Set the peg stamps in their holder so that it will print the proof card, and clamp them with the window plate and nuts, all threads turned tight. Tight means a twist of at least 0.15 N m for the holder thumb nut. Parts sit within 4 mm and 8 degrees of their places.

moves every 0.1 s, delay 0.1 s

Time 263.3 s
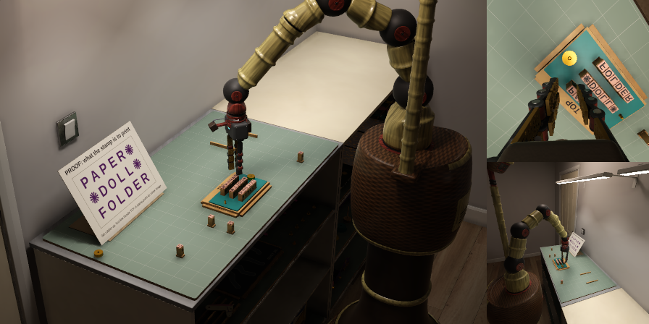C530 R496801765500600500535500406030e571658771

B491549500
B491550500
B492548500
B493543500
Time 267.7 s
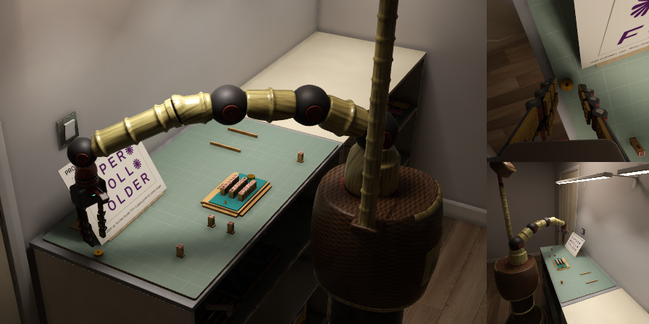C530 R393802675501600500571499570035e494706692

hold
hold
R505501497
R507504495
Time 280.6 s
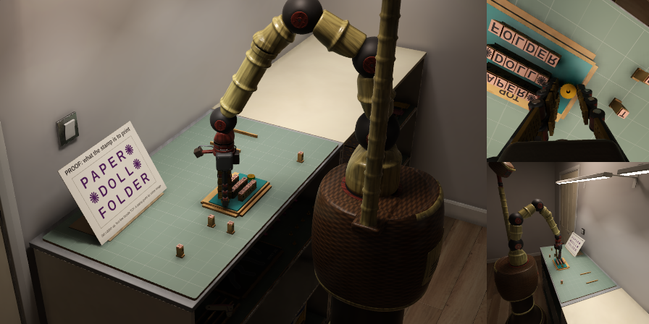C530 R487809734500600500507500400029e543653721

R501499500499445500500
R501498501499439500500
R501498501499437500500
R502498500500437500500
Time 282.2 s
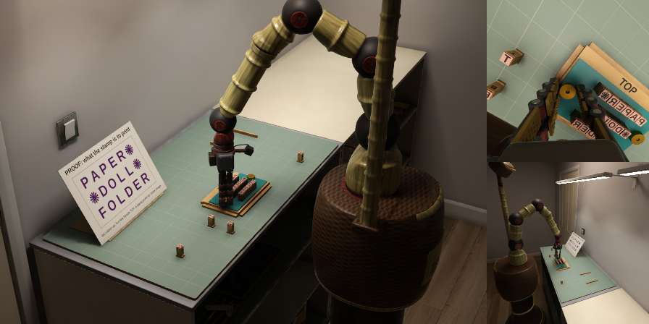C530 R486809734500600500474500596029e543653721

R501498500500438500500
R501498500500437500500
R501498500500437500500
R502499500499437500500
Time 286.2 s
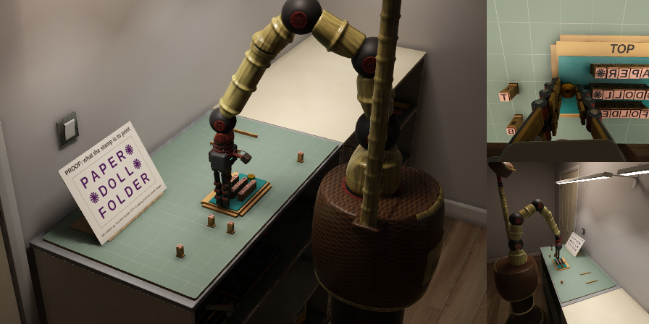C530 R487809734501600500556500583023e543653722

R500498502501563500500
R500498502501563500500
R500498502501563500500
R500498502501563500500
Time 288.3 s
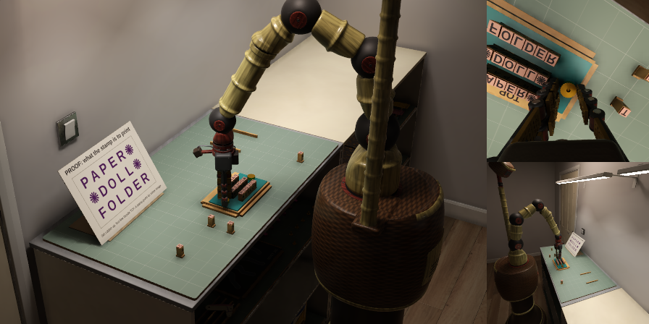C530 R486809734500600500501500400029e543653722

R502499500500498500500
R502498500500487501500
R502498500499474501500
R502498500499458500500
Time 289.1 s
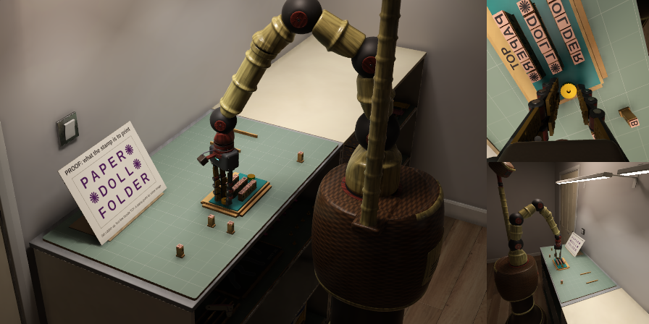C530 R487809734500600500569500428029e543653722

R501498500499437500500
R502499501500438500500
R502499501500438500500
R502498500500437500500
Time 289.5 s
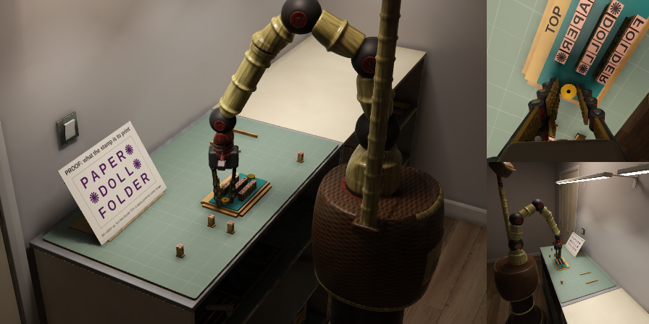C530 R487809734500600500600500508029e543653722

R501498500499437500500
R501498500499437500500
R501498501500438500500
R501498501500438500500
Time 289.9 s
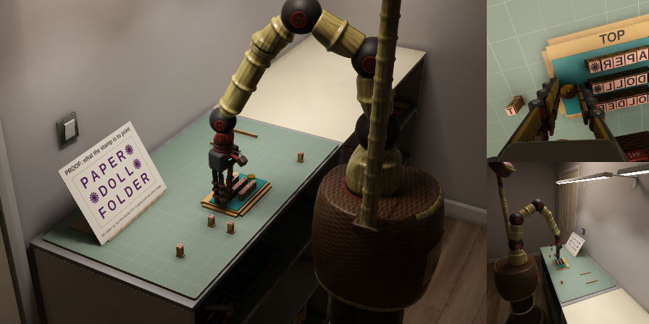C530 R487809734500600500558500582029e543653722

R501498500500437500500
R502498500499437500500
R502498500499437500500
R501498501499438500500
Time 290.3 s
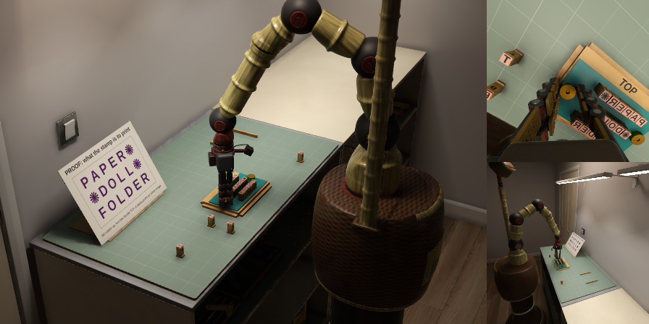C530 R487809734500600500474500596029e543653721

R501499501500437500500
R501499501500437501500
R502498500500437501500
R502498500499438500500
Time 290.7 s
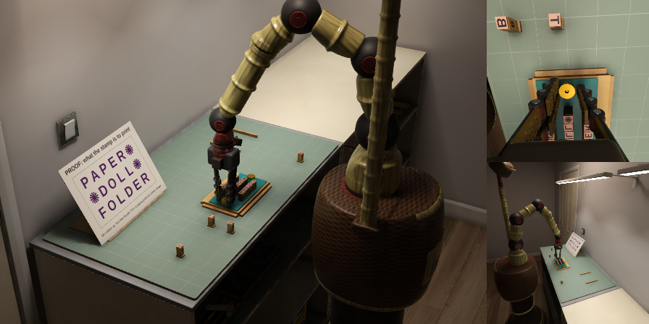C530 R486809734500600500409500541029e543653721

R502498500500440500500
R501499500500450500500
R501498500500463500500
R501498500500479500500
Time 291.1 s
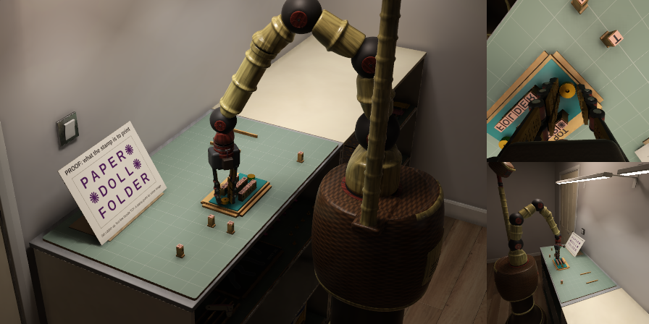C530 R487809734500600500405500469029e543653721

R501498501
hold
hold
hold
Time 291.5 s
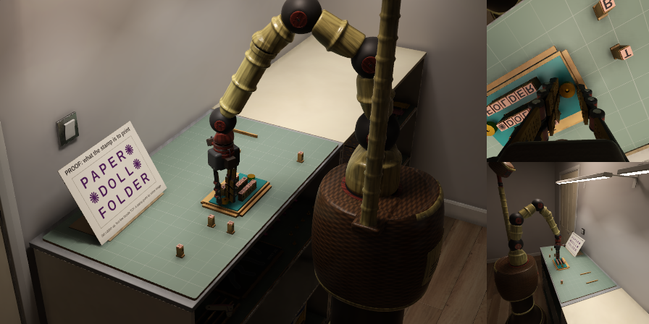C530 R486809734500600500416500446029e543653721

R502498500499500500488
hold
R501498500500500500500
R501499500
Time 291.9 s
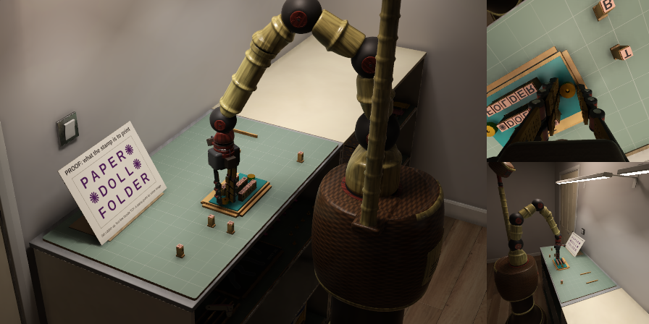C530 R487809734500600500416500446029e543653722

hold
hold
hold
R501498501500500500493
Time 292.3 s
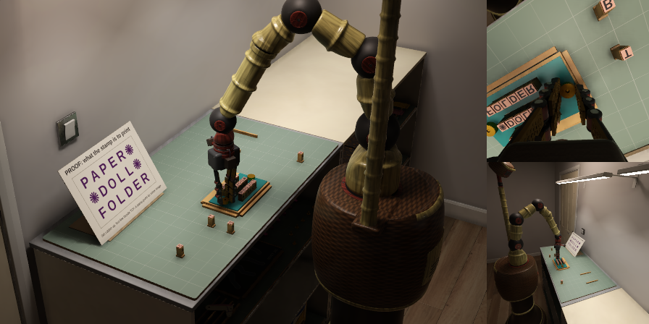C530 R487809734500600500416500446024e543653721

R501498501500507500500
R501498501500518501500
R501498501500534501500
R501498501500549500500
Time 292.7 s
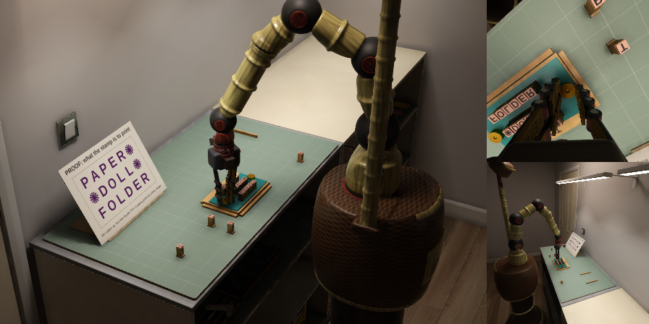C530 R487809734500600500408500460023e543653722

R501498500500559500500
R501498500501562500500
R501498500501563500500
R501499500500563500500
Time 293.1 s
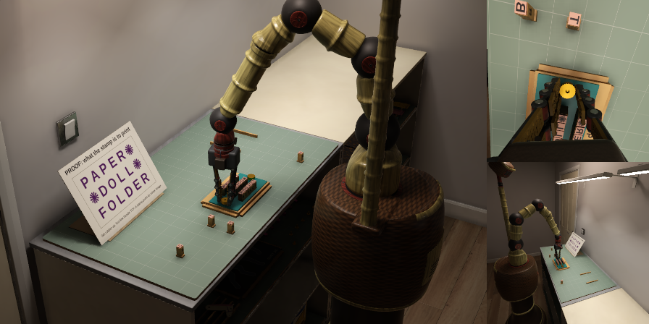C530 R487809734500600500408500539023e543653721

R501499500500563501500
R501499500500562501500
R501499500500562500500
R501498500500563500500
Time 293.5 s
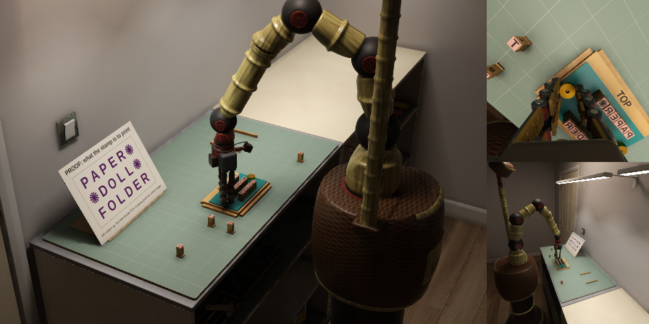C530 R487809734500600500471500596023e543653721

R500498500500563500500
R500498500501563500500
R500498500501563501500
R500498500501563501500
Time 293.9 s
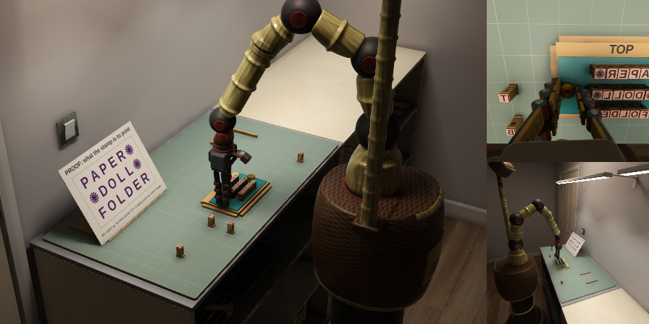C530 R487809734501600500556499583023e542653722

R500498500500563501500
R500498500500563501500
R500499500500563501500
R500499500501563501500
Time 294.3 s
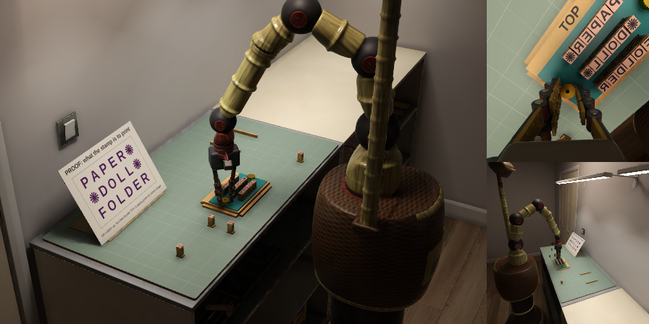C530 R487809734501600500600499510023e543653722

R500499501501563500500
R500499501500562501500
R500499501500562501500
R500499501501563501500
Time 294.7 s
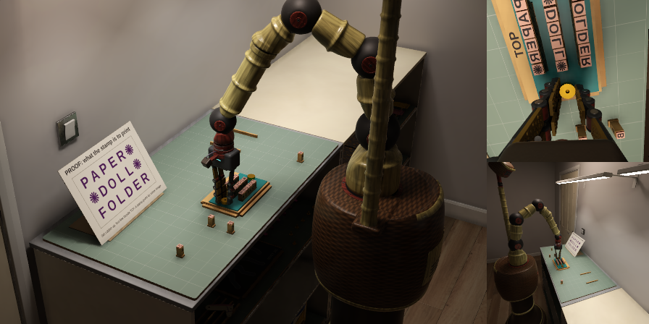C530 R487809734500600499571499430023e542653722

R500499501501557500500
R500499501501545500500
R500498501501528501500
R500498501501513501500
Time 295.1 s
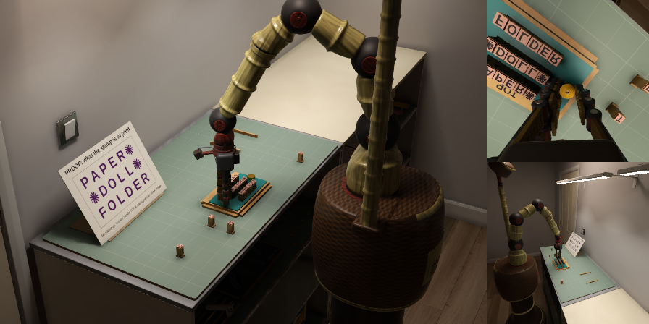C530 R487809734501600499507499400023e542653722

hold
hold
R500498501500500500510
R500498501500500500506
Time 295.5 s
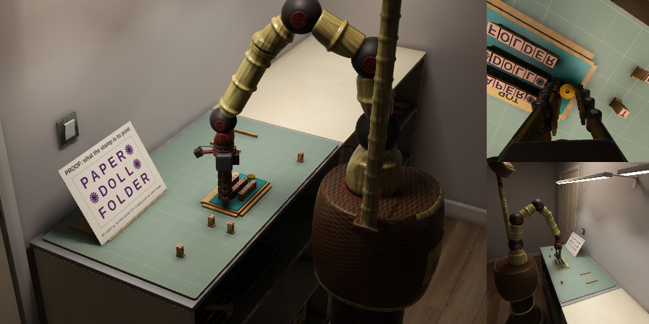C530 R487809734500600500501500400023e543653722

hold
hold
hold
hold
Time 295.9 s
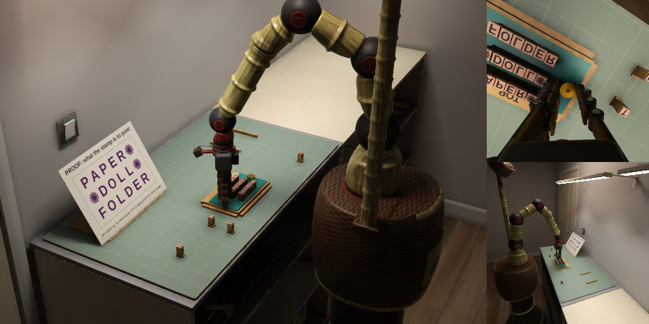C530 R486809734500600500500500400029e543653722

R502499500500497501500
R502499500500487501500
R502499500500474500500
R502498500500458500500
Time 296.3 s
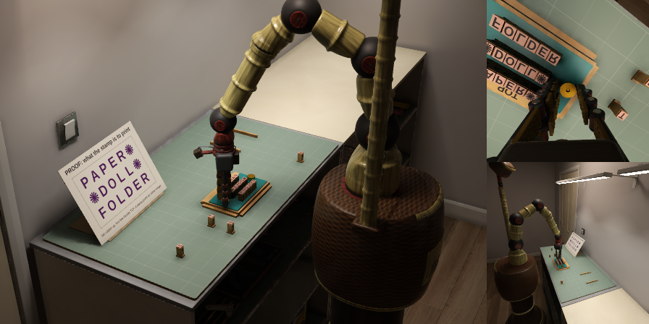C530 R486809734500600500512500401029e543653722

R502498501500446500500
R502498501500439500500
R502498501499437500500
R501498500499437500500
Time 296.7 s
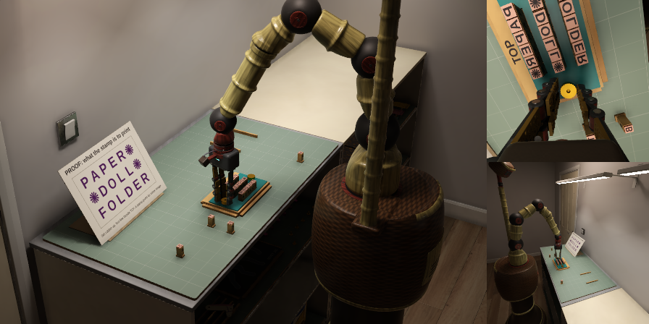C530 R487809734500600500577500436029e543653721

R501499500499438500500
R501499500500437500500
R501498501500437500500
R501498501500437500500
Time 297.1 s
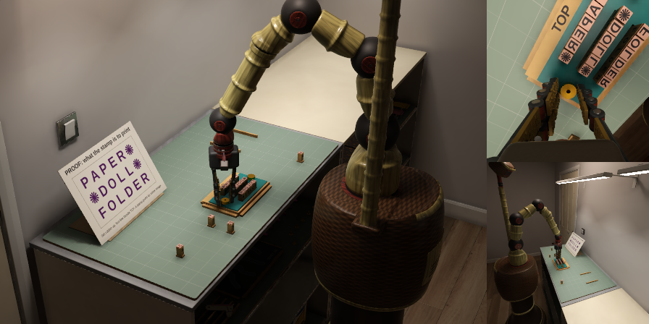C530 R486809734500600500598500519029e543653722

R502498500499438500500
R502498500499438500500
R501498501499438500500
R501498501500437500500
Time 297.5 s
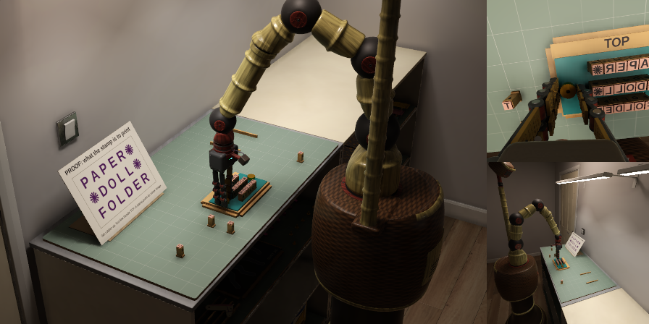C530 R487809734500600500549500587029e543653722

R501499500500437500500
R501498500500437500500
R502498500499437500500
R502498501499437500500
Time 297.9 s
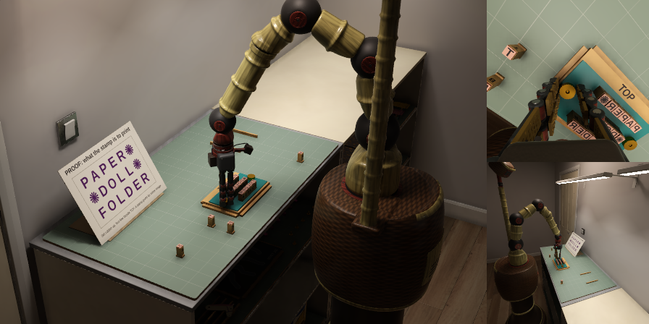C530 R486809734500600500463500593029e543653721

R502499501499438500500
R501499500500438501500
R501498500500437501500
R501498500500437500500
